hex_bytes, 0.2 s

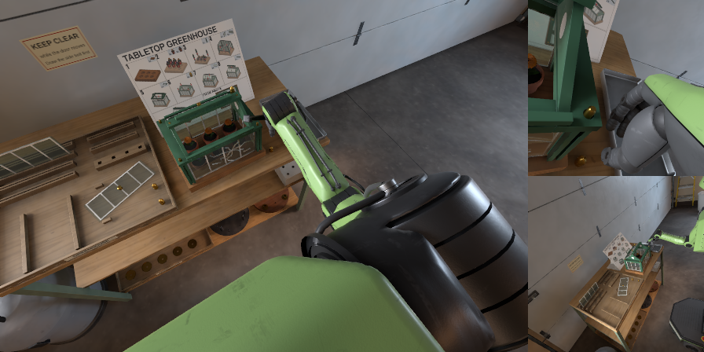R 27 628 531, 0 100 0, 4 0 100, 21, tips 15 29 124, 24 64 125, 6 65 125, -10 40 66. Base. Camera 755, 0 87 49, 100 0 0

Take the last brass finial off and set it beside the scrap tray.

8578425A581280B84EC60800800800800800800800800800800800800800800800
